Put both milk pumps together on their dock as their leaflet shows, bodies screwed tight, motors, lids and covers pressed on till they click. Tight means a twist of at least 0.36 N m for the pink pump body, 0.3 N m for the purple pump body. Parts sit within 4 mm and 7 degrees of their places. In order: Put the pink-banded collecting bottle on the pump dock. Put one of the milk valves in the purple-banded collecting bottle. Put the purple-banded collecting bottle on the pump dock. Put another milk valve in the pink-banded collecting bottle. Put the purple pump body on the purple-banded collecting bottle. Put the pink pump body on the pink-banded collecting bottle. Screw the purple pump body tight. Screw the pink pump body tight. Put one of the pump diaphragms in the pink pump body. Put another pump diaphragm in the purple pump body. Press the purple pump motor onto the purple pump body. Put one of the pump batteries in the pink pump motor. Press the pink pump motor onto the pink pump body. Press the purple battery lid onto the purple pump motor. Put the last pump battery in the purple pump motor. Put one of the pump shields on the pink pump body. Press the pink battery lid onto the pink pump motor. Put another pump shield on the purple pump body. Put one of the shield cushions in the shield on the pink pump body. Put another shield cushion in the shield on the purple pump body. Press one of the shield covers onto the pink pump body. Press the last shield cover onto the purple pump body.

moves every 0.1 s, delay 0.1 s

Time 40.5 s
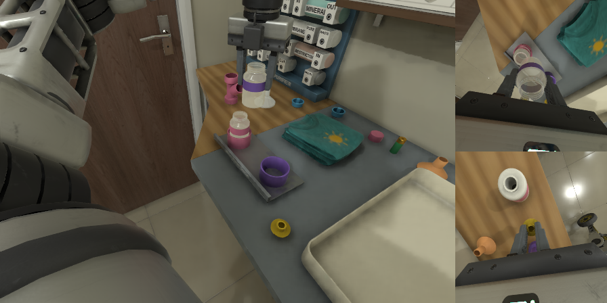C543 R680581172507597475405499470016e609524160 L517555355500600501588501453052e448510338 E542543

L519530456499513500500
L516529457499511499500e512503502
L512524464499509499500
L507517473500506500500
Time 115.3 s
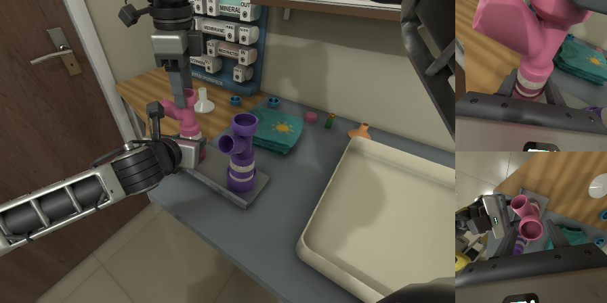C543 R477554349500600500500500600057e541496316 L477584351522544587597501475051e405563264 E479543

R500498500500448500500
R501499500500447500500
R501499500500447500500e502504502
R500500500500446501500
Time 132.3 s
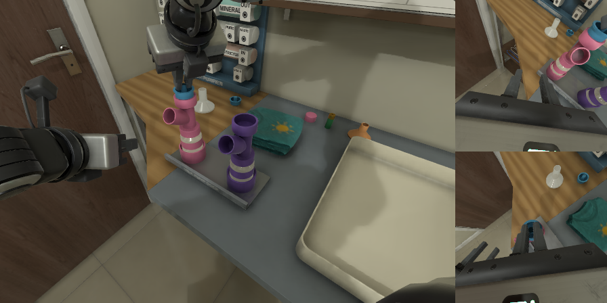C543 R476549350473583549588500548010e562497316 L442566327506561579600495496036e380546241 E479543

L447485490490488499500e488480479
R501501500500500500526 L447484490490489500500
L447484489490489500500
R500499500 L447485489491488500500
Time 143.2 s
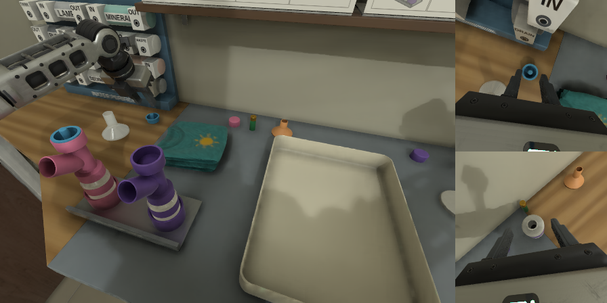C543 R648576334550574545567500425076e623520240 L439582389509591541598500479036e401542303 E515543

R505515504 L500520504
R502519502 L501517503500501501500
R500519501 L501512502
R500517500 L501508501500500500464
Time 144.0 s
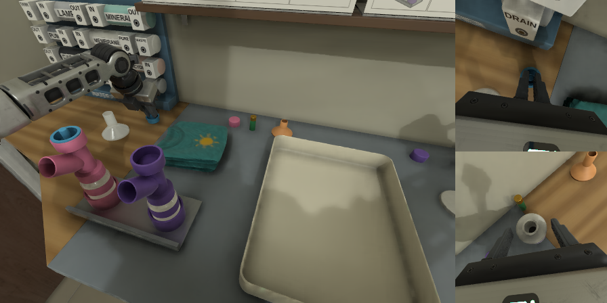C543 R650588336550574545567501425056e623524243 L440592391509591541598500478011e403545304 E515543

R500500500500500500490
R500500500500500500490 L499499500
R500500500500500500490 L499494499
R500499500 L500487497
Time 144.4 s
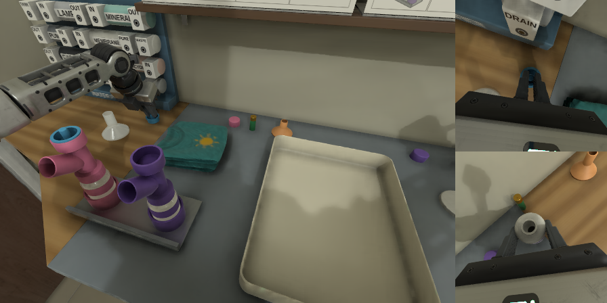C543 R650588336550574545566500425052e623524243 L439592391509591541598500478011e402545304 E515543

R498494499 L500477493500499500500
R496487497 L501470487499498500500e492486497
R490479494500498500500 L502465478499495500500
R482473491499496500500 L505464469498492500500
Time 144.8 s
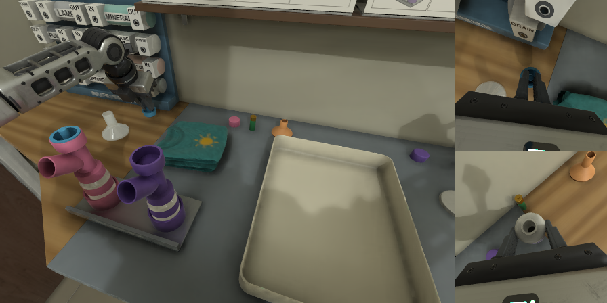C543 R649584335550574545567500426052e623522240 L440581387508591541598500481011e398540302 E515543

R469473489498493501500 L507464463498490500500
R458477490498488501500 L509465460498489500500
R449481491497484502500e502491486 L510466458498488500500
R444484491497482502500e501491489 L511467457498488500500
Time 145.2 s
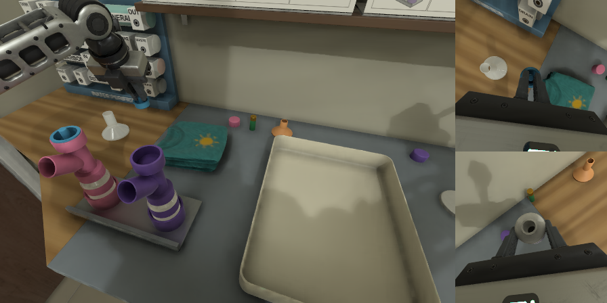C543 R633573330542576550577500436052e625518233 L443565370501592540600500496011e394535298 E515543

R442484491497481502500e501494491 L511468456498487500500
R441484491498481501500e500494495 L513469456498486500500
R441484491499480501500e499493497 L515471455498486500500e504480504
R441484491499480501500e498493500 L516473454498486500500e504471504
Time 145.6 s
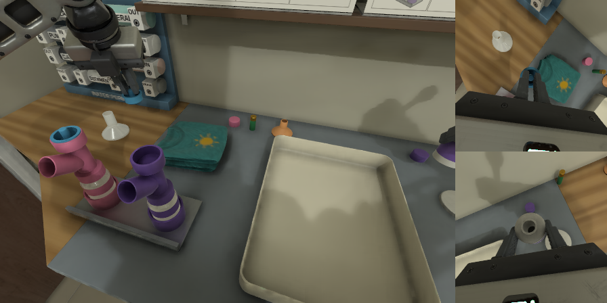C543 R608566326525578557592499460052e625515230 L448551351494592538599500516011e394529299 E515543

R441483491500480501500e498492503 L516475453499484500500e509469504
R441483491501480501500e497490505 L518478452499483500500e511463503
R441484491502481501500e496489508 L521483451499482500500e515457502
R442484490502481501500e494489511 L522487451500480501500e520456502
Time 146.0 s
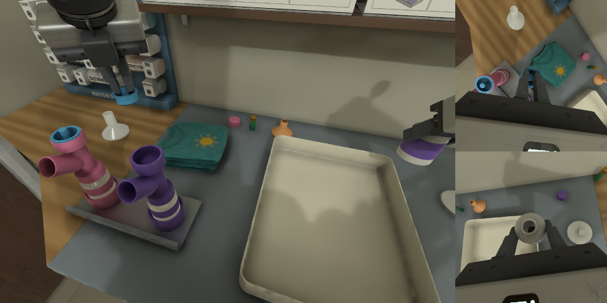C543 R582558322506578562599500489052e623511232 L456540330485592535592500540011e399513300 E515543

R443483490503481500500e493488513 L523495452501478501500e526457502
R445483491504482500500e492487514 L524503455501478501500e530457500
R454487492503485500500 L520508464501481501500e529461497
R467491494502489500500 L516509474501486501500e524468494
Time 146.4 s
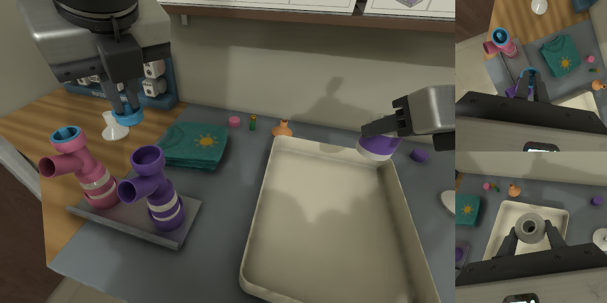C543 R557551318489575565599500517052e620506239 L465539310472591531575500566011e411494300 E515543

R482495497501494501500 L509506486501492500500e515481495
L503502496500497500500
hold
L500501500
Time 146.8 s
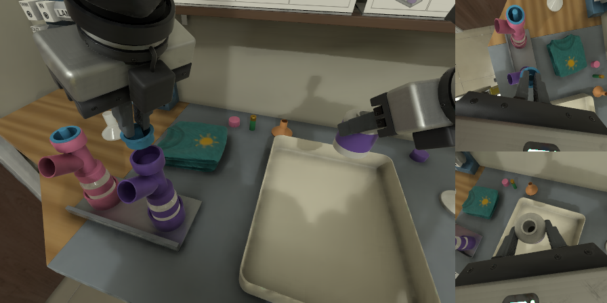C543 R551550317483574565597500524052e619505240 L468541305468591528567500574011e414490299 E515543

hold
L501502499
L501506499e501495497
R500499500 L501510500e501492494
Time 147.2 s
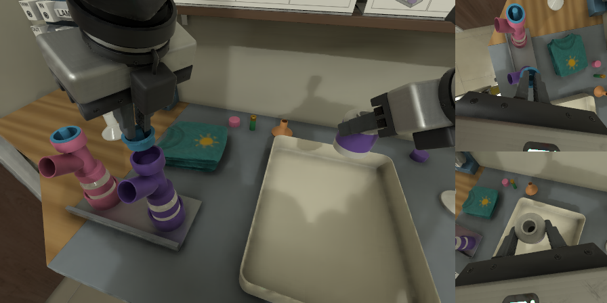C543 R551550317484574565597500524052e619505240 L469543305468591528567501574011e415489298 E515543

R500499500 L501512499e502492494
L501515499e502493496
L500515500e502497500
L500512500
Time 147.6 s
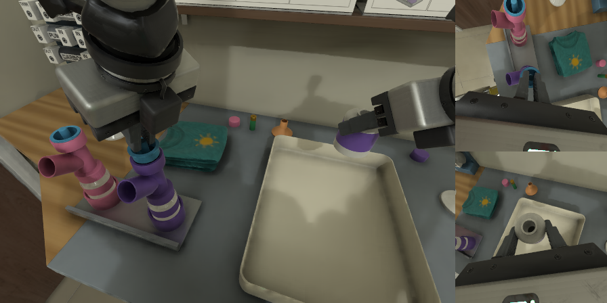C543 R551549317484574565597500524052e619505240 L469549305468590528567501574011e416486297 E515543

L500508500
L500504500
L500501500500500500525
hold
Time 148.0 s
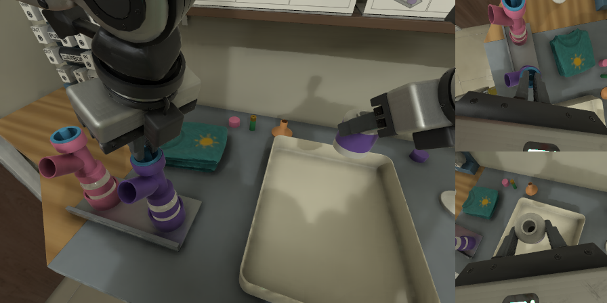C543 R551550317484574565597500524052e619505240 L469551305468591528567501574031e416487298 E515543

hold
hold
L500498500
L501491500
L502484501
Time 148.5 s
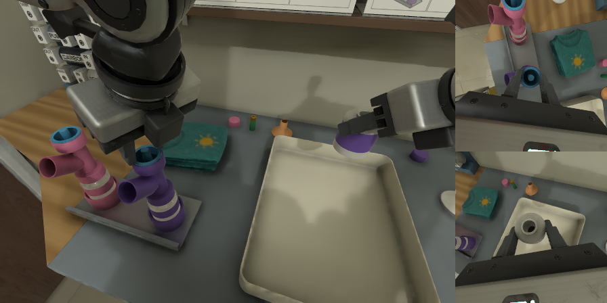C543 R551550317484574565597500524052e619505240 L469550305468591528567501574036e416487297 E515543

L505481507501502499500
L509482517501504499506
L514491531500507499500
R498500500 L518501542500510499500
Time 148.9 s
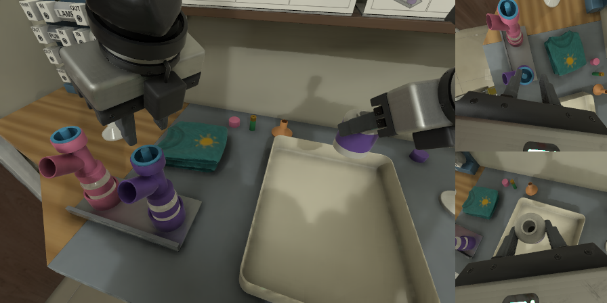C543 R551550317484574565597500524052e619505240 L472543310471591530571499571042e417487298 E515543

R487500498500497500500 L519507548501513499500e509510512
R474500495500494499500 L520510550502514498500e510511512
R461498492500492499500 L522512550502515498500e512513514
R452495490499490500500 L524513550503517498500e513513514
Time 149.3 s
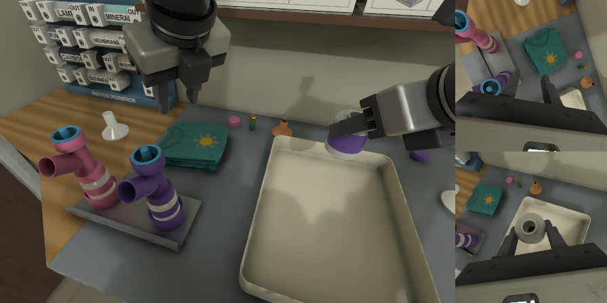C543 R543549315481574564595499530052e615501246 L481545331479591536583497556042e422491304 E515543

R448492490499489500500 L527515548504519499500
R447489490499488500500 L530516546505521499500
R448485491499488500500 L532519543506524499500
R448482493500488500500e469482521 L533521539507526499500e513517512
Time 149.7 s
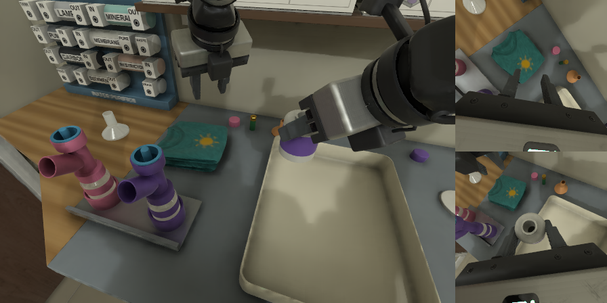C543 R520546311471576558589499546052e602493258 L493552352492589545595494529042e428498310 E515543

R449480494500488501500e468483518 L534524534509528500500e512517511
R449480494500488501500e467487517 L533527530510528501500e510519510
R449482494501488501500e465490518 L531530527511527501500e509521510
R448485494501489501500e464492517 L528530525512526501500e507522509
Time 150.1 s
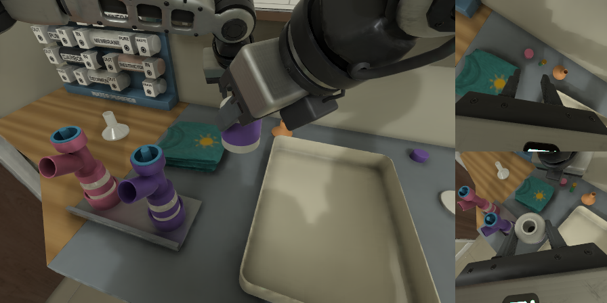C543 R497537308460576552579500561052e587487266 L507563367512583555599494488042e434507315 E515543

R448492494501490501500e462495517 L522526520511522501500e506519507
R450498494501491501500e461498516 L516520514509516501500
R459503495501493501500e467500512 L508511508505509500500
R471505496501495501500e476501508 L503504502
